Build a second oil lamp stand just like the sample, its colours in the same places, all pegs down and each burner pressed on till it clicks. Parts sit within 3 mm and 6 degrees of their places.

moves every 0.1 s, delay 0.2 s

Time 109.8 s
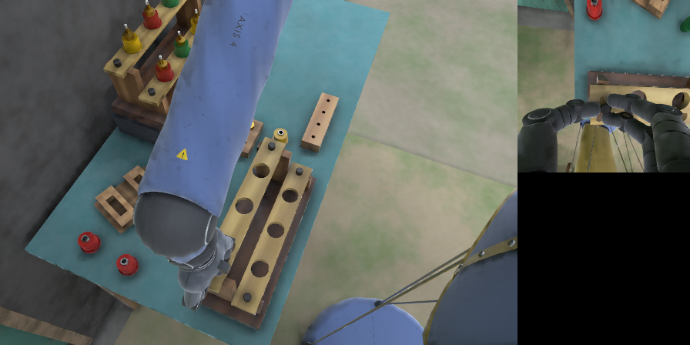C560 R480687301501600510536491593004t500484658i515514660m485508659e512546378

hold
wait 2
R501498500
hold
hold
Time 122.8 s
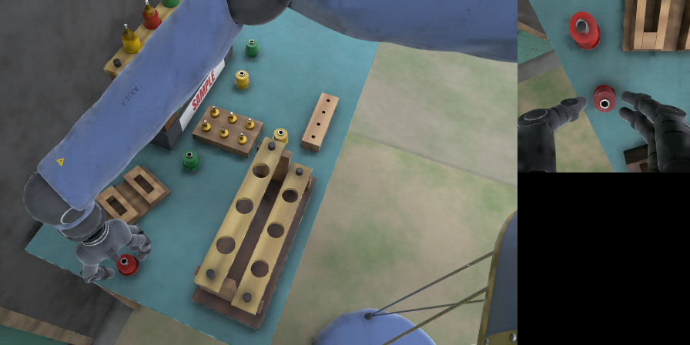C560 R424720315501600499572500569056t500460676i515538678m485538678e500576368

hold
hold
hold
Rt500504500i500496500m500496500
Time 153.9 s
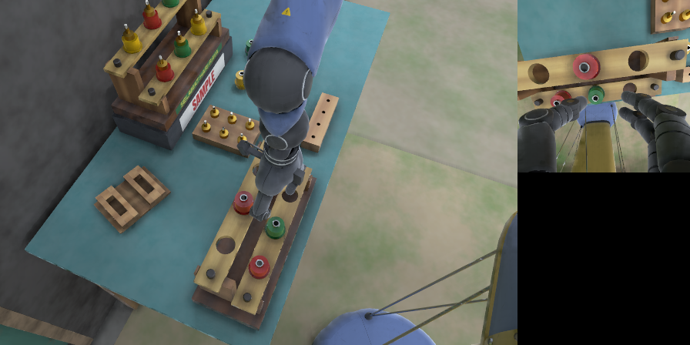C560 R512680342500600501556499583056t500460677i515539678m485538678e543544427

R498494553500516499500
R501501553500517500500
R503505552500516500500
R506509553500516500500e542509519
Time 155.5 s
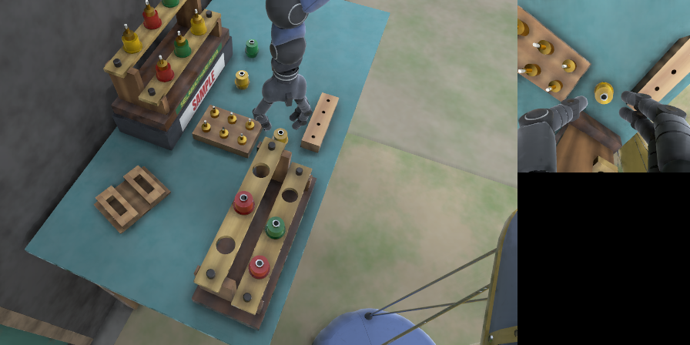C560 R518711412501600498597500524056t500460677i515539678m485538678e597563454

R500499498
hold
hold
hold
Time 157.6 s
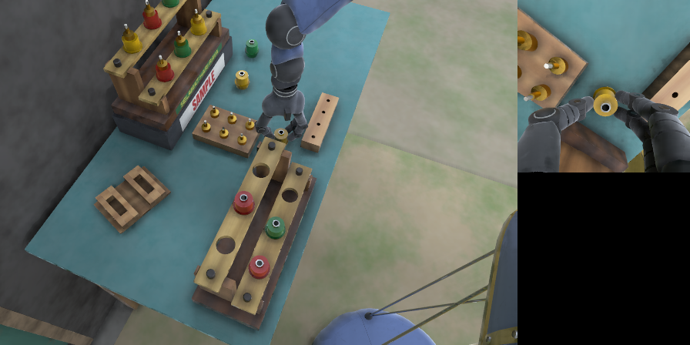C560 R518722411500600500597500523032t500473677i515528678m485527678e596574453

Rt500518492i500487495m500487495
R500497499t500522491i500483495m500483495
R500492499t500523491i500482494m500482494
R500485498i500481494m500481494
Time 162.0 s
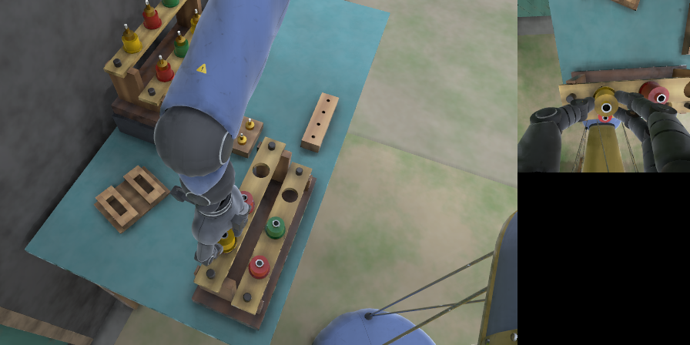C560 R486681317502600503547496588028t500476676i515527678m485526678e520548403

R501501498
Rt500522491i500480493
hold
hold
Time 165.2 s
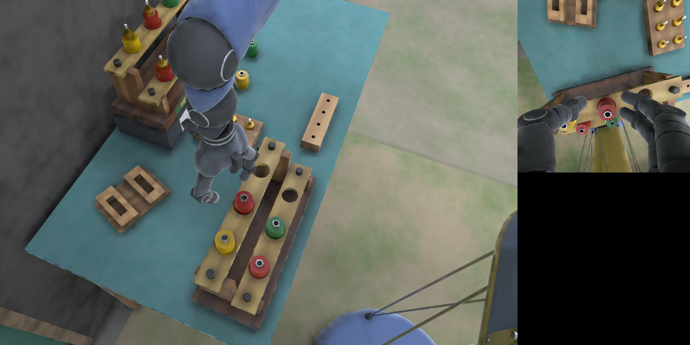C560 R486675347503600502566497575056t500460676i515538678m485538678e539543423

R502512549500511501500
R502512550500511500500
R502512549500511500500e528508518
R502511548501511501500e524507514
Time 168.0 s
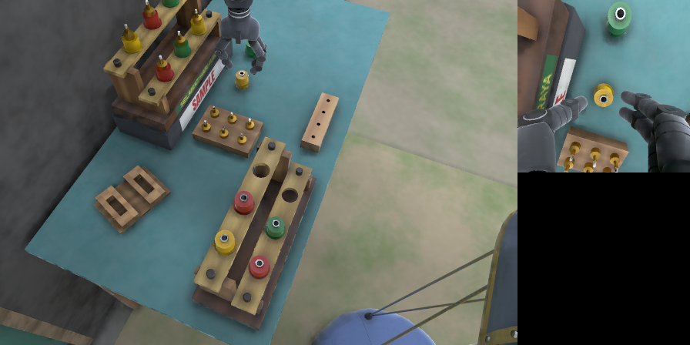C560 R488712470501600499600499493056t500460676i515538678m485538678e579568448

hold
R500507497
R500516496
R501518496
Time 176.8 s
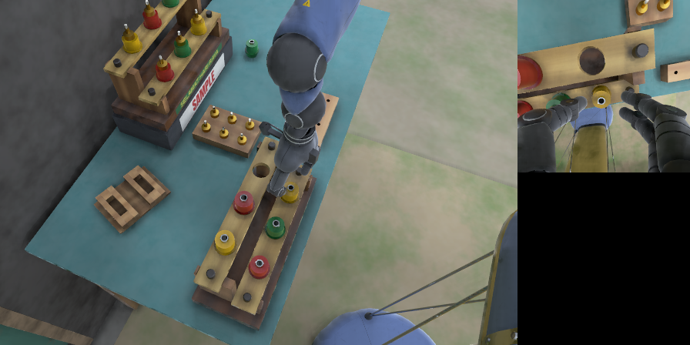C560 R521690359501600502559498581056t500460676i515538678m485538678e564554441

R484486549500512499500
R484491550500512500500e529495510
R485494551500513500500e527497509
R486497551500513500500e522502507
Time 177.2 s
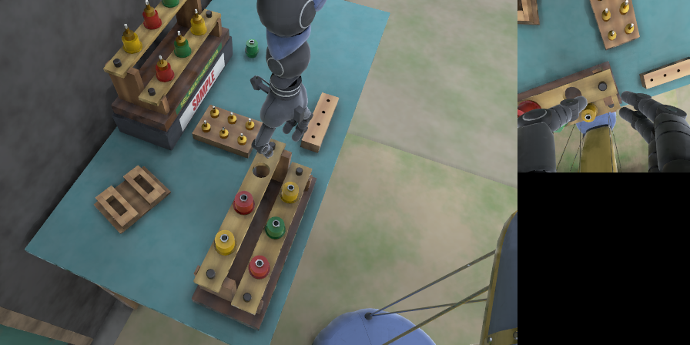C560 R514680379502600501572498570056t500460676i515538678m485538678e579547448

R487499552501513500500e520504507
R489502551501513501500e516505505
R489503551501513501500
R489504552501513501500
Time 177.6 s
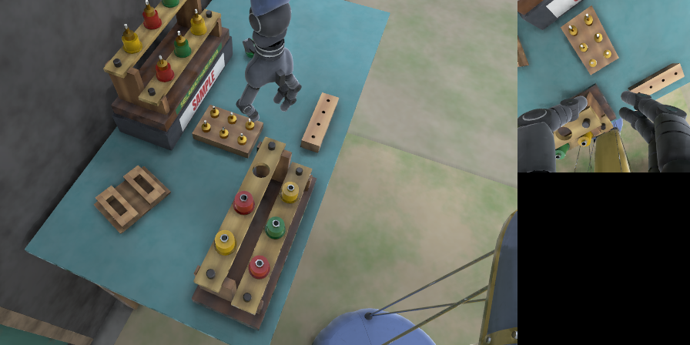C560 R507680402502600500584498554056t500460676i515538678m485538678e589547451

R491505551501513500500
R492505552501513500500
R493505551501512501500e502507501
R493505552501512501500e502505501
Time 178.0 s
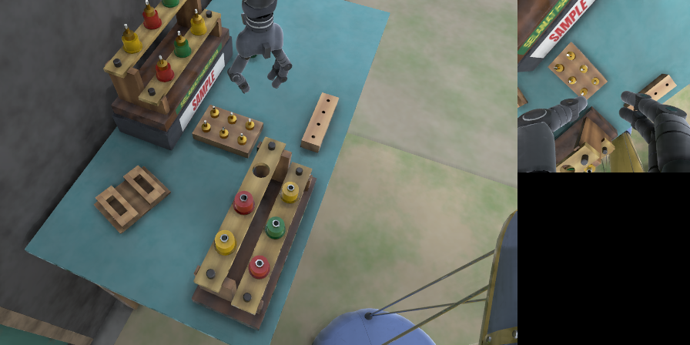C560 R502682426502600499593498536056t500460676i515538678m485538678e594549453

R494504551501513501500e498508500
R495505552501513501500e494510499
R496505553501513501500
R497506552501513501500
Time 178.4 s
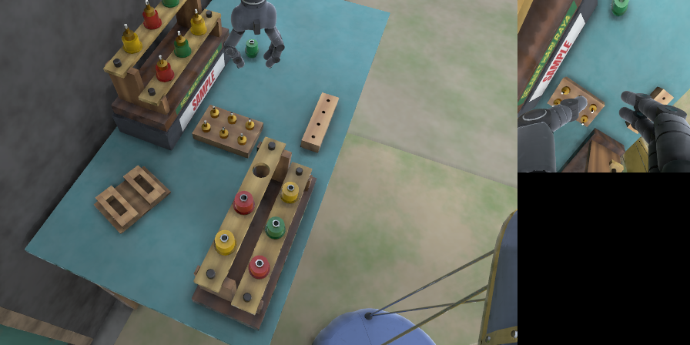C560 R498686449502600498598498517056t500460676i515538678m485538678e594551453

R498508551501512500500
R498509550501512500500
R499513550501512501500
R500516549502512501500
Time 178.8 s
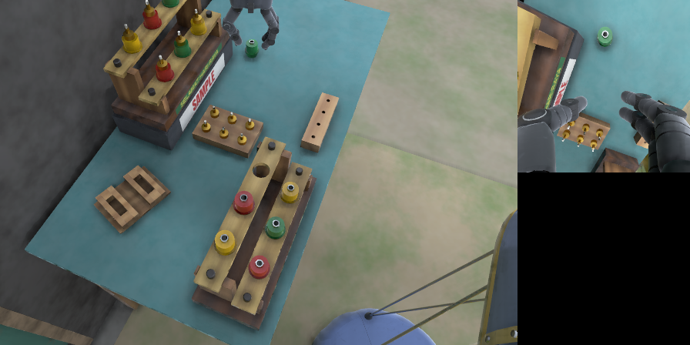C560 R496689473501600498600499498056t500460676i515538678m485538678e591556452

R501522547502512501500e470525490
R500528541501510501500e466531488
R500531531502508500500
R501532517502505500500
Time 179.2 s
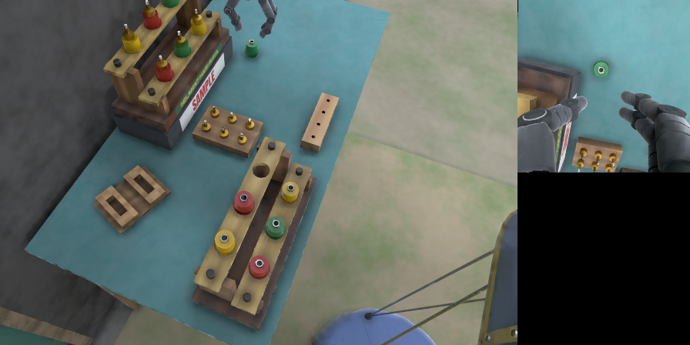C560 R495698496501600497598499480056t500460676i515538678m485538678e582564450

R500521506
R501512500
R501503498
R501500497
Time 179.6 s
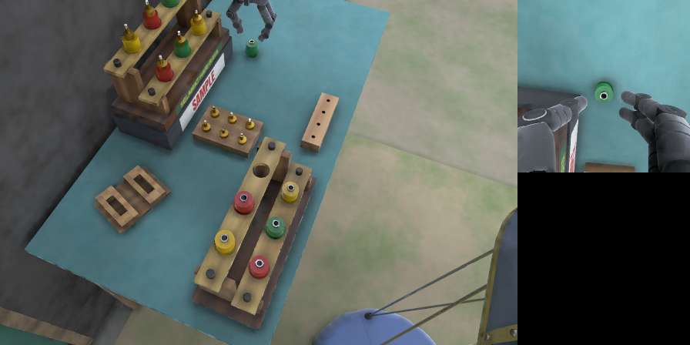C560 R495711506501600497596499472056t500460676i515538678m485538678e573575445

hold
hold
hold
hold
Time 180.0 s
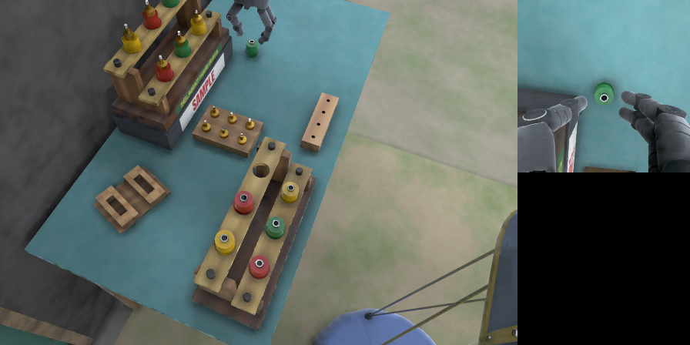C560 R495713506500600498596499472056t500460676i515538678m485538678e573576445

hold
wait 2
R502497498
hold
hold
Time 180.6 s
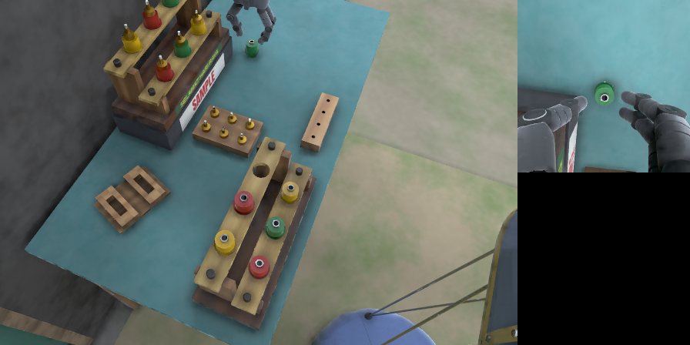C560 R495713506500600498596499472056t500460676i515538678m485538678e573576445

R501497498
hold
R501498498
R501507498
R501515498
R501517498
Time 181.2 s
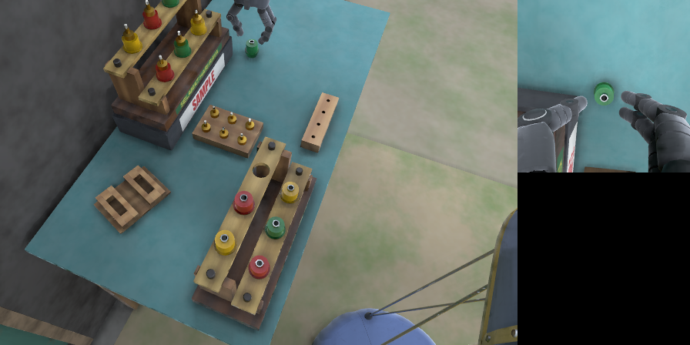C560 R495713506500600498596499472056t500460676i515538678m485538678e574576445

R500514498501500501500
R501509498
R502504498
hold
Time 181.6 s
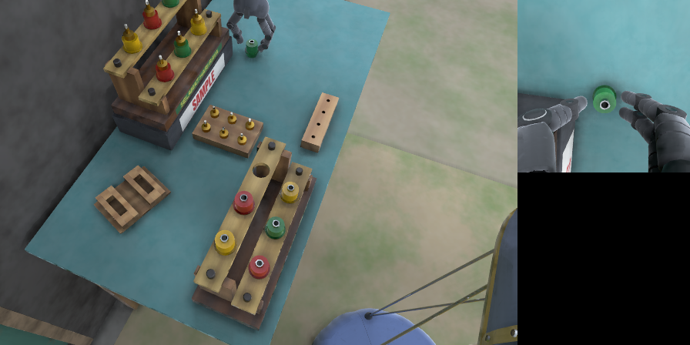C560 R495721506500600498596500472056t500460676i515538678m485538678e571581444

hold
hold
Rt500507500i500492500m500492500
Rt500511500i500488500m500489500
Rt500511500i500488500m500489500
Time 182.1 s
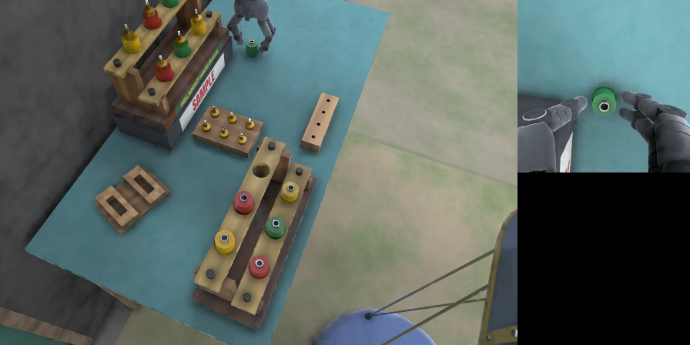C560 R495722506500600499596500472056t500460676i515538678m485538678e572582444

Rt500511500i500488500m500489500
Rt500501500i500499500m500499500
Rt500508498i500494498m500494499
Rt500516494i500487495m500489496
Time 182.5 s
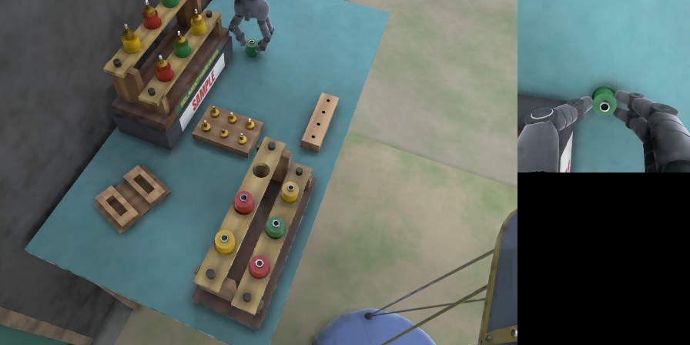C560 R495722506500600499596500472033t500471676i515527678m485527678e572582444

Rt500522491i500482493m500483494
R501495498i500483494
R501489498t500519493i500483495
R501479496t500514496i500487497m500488497
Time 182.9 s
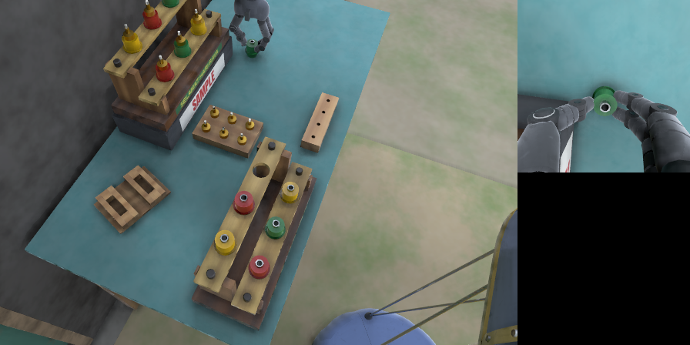C560 R495722506500600499596500472029t500474675i515525677m485525677e572582444

R501469492500498500500
R503462482500495500500
R503460469500492499500t500516494i500486495m500488496
R503463459499490499500
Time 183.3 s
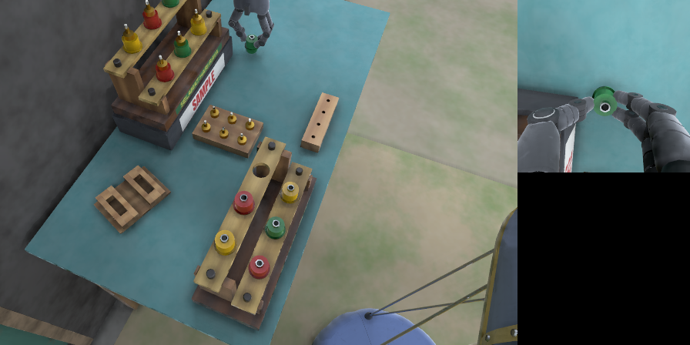C560 R495715504499600499596500473029t500474676i515525678m485525677e576576446

R502468453499488499500t500519493i500485495m500486495
R502474450499487499500t500521492i500483494m500484495
R502478448499486499500t500522492i500482494e509482503
R503481447499485499500
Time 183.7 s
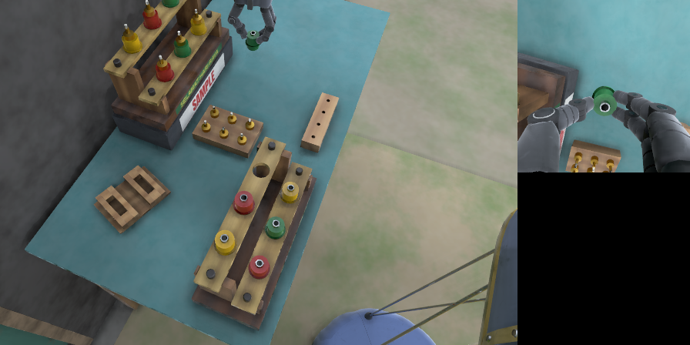C560 R496700488500600500599500487029t500474676i515525678m485524677e588563451

R502482446499485499500
R503484446499486499500
R503485445499486499500
R503486445499485499500
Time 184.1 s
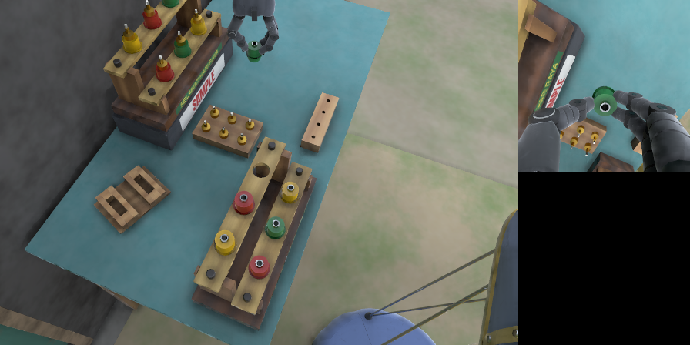C560 R498692466500600500600500509028t500474676i515525678m485524677e594555453

R502486446499485499500e495490498
R502486446499486499500
R503485445499486499500
R503485445499485499500
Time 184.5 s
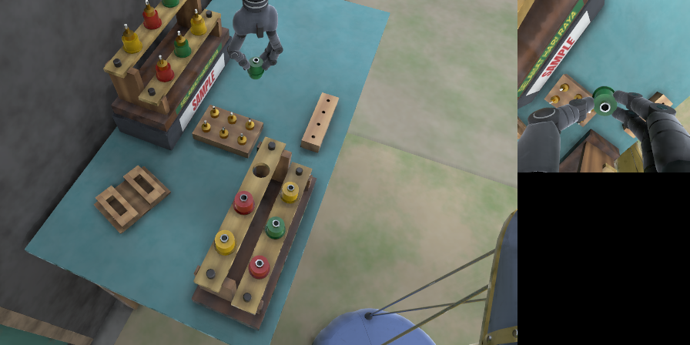C560 R499686443501600501595499531028t500474676i515525678m485524677e595551453

R502485445499485499500t500519493i500484495m500485495
R502486446499486499500t500520492i500483494e484492495
R502486445499486499500t500522492i500482494m500483495e482490494
R503486446500486500500e481492493
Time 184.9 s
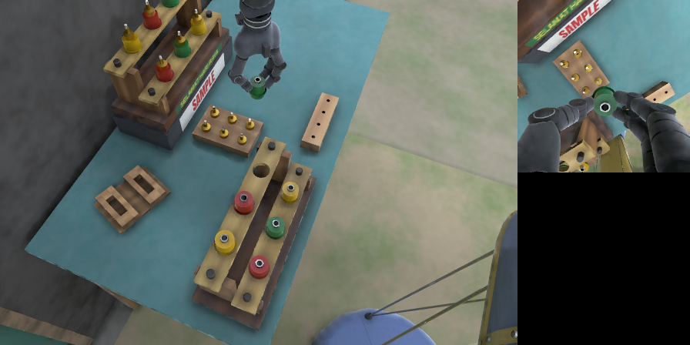C560 R501680419501600501586499551028t500474676i515525678m485524677e591547452

R503485446500485500500
R502485446499485499500t500519493i500483495m500485495
R502486445499486499500t500520492i500483494m500484494
R502489444500486499500t500522492i500482494m500483494e469494487
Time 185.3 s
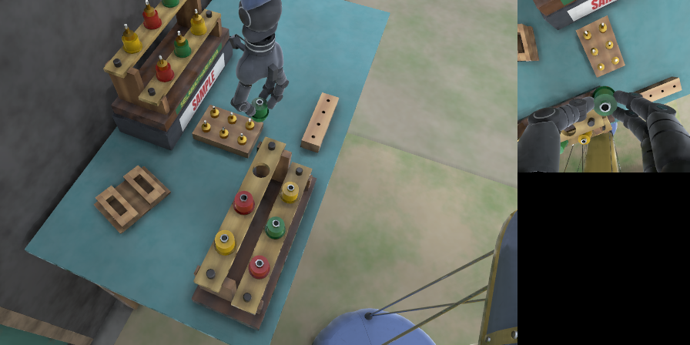C560 R502674396501600502573498569028t500474676i515525678m485524678e583542448

R503493444500485500500t500519493i500483495m500485495e466495484
R502501452500487500500t500518493i500484494m500486495e470501486
R502513467499491499500t500514495i500487496m500489496e477510490
R502516482499495499500
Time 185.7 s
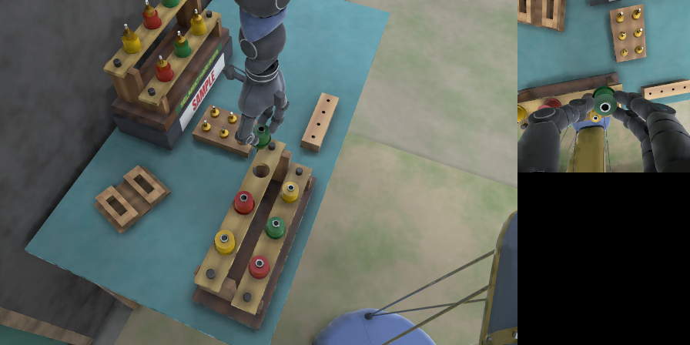C560 R504670372501600502555498583028t500474676i515525678m485524678e568539442

R501512492
R501506497t500515495
R501501499
R501499498
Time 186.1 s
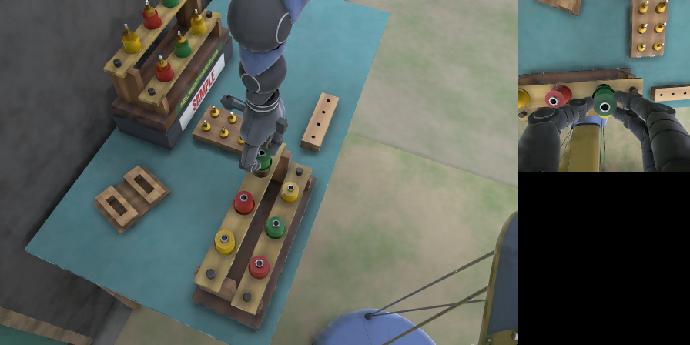C560 R504677363502600502548497588029t500474676i515525678m485524678e560542438

hold
hold
hold
hold
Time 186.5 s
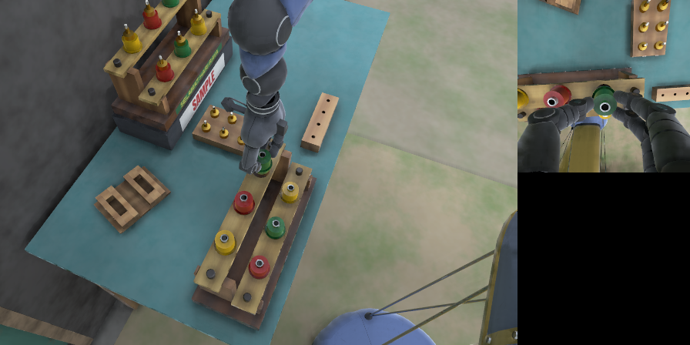C560 R504677363502600502548498588029t500474676i515525678m485524678e560543438

hold
hold
R500499499
hold
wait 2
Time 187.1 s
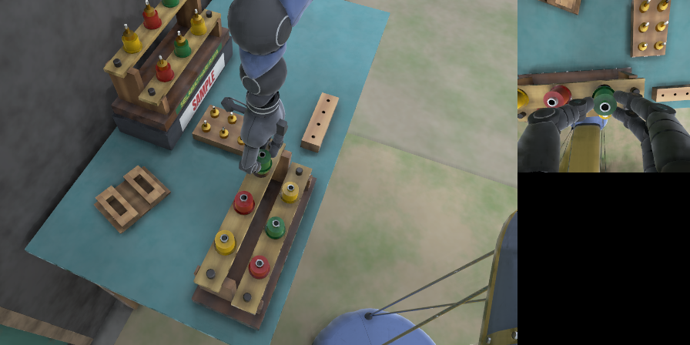C560 R504678363502600501548498588029t500474676i515525678m485524678e560543438

R500502499
R500506499499500499500
R500507499
R500505499
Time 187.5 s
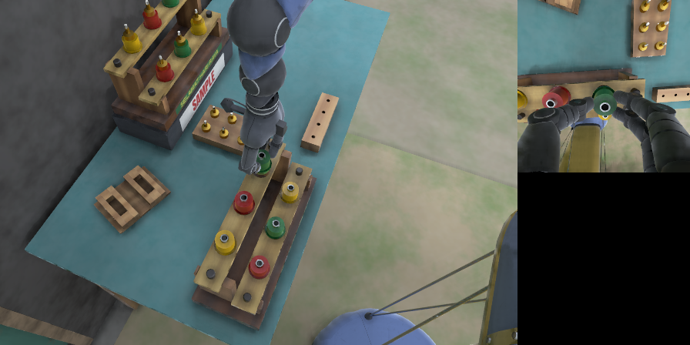C560 R504679363502600501548498588029t500474676i515525678m485524678e560544438

R500503499
R501503499
hold
hold
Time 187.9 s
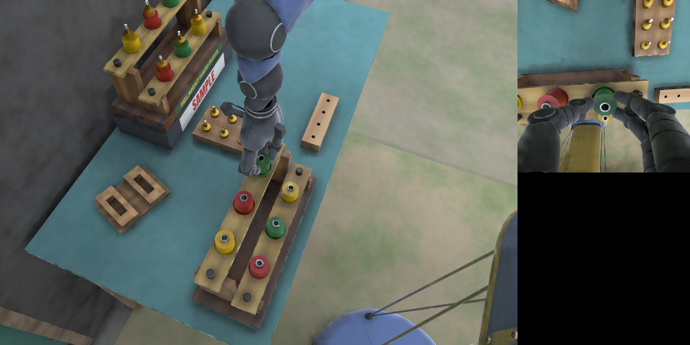C560 R504682363503600500548498588029t500474676i515525678m485524678e560546438

hold
R500503498
R499507498
R500506498
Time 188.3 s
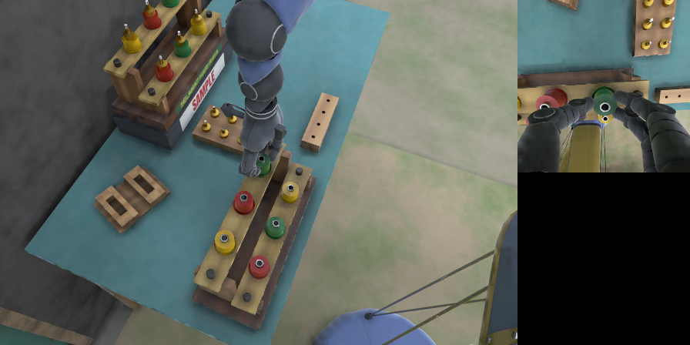C560 R504682363502600500548498588029t500474676i515525678m485524678e560547438

R501503499
hold
Rt500517494i500485495m500487496
R500500499t500520493i500483494m500485495
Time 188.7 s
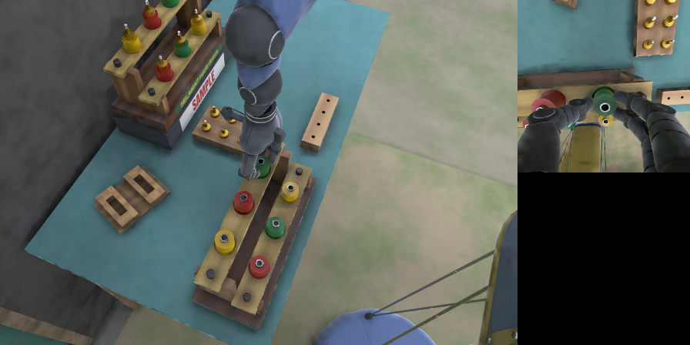C560 R504685363503600500548498588029t500474676i515525678m485524677e559549438

Rt500522491i500482493m500484494
Rt500517494i500486495m500488496
Rt500506498i500495499m500496499
Rt500499500i500501500m500501500
Rt500497500i500502500m500502500
Rt500497500i500503500m500503500
Rt500496500i500504500m500504500
Rt500489500i500511500m500512500
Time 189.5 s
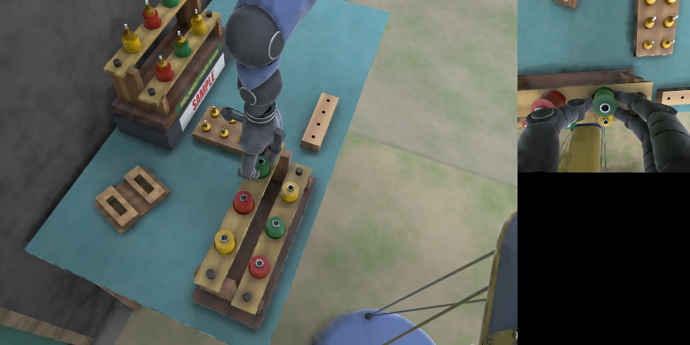C560 R504685363503600500548498588033t500471676i515527678m485527678e559549438

R501498498
Rt500493500i500508500m500508500
Rt500498500
R501497499t500499501
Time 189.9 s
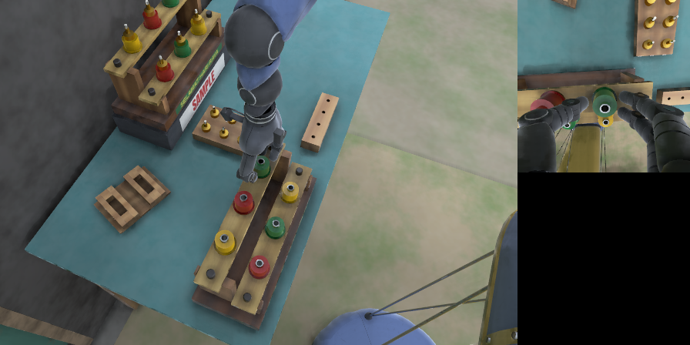C560 R504685363503600500548498588053t500461676i515536678m485537678e559549438

R501491499
R500483499
R498476505500503500500e508485502
R496475513501508499500
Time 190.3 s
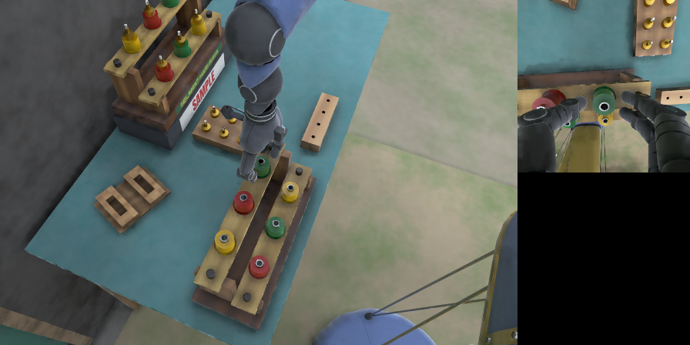C560 R504683364502600501548498588056t500460677i515538678m485538678e560548438

R494483521501513499500
R492495527501516499500
R491504530501517499500
R491509530501517500500
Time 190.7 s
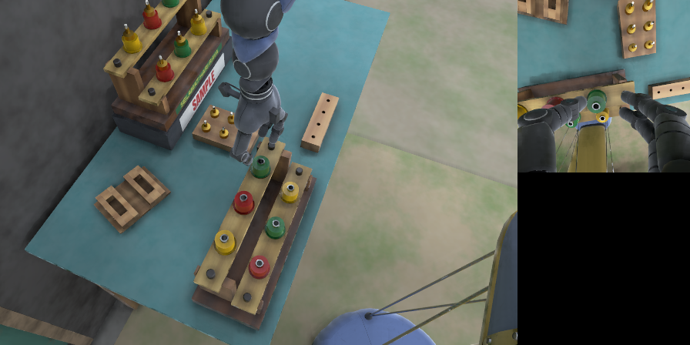C560 R502676371503600501560497580056t500460677i515538678m485538678e564542440

R492511529502517500500
R492513529502517499500
R492515529501517499500
R492518529501517500500e504513503
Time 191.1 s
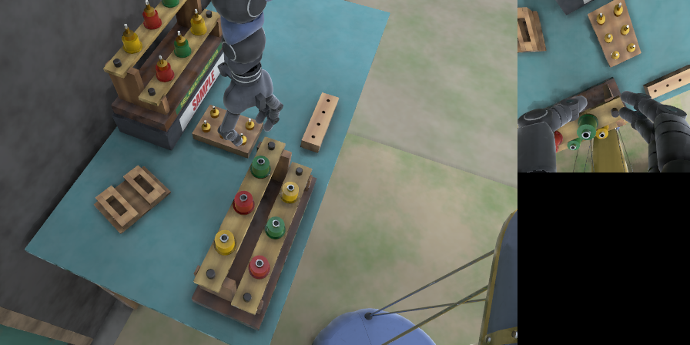C560 R497680385505600501579495562056t500460677i515538678m485538678e568546443

R492522529502517500500
R492527529502516500500
R493535526501515500500
R495540521501512500500
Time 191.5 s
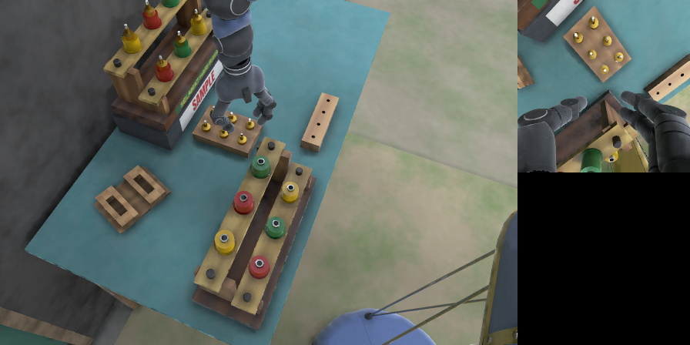C560 R493690398507600501592493539056t500460677i515538678m485538678e569551444

R497537513501508500500
R499529505e492519497
R500516500501501501500
R501506498
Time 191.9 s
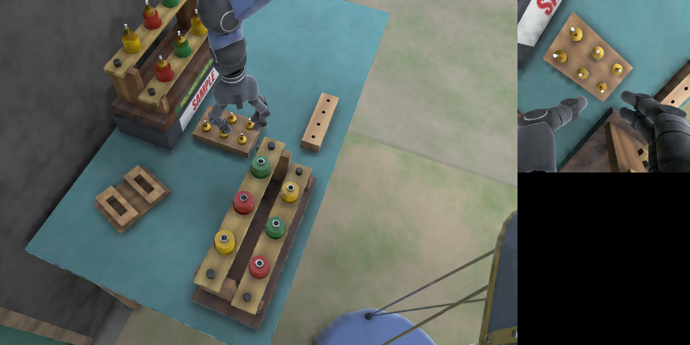C560 R491707406508600500597492524056t500460677i515538678m485538678e568562443

R501501498
hold
R500499499
hold
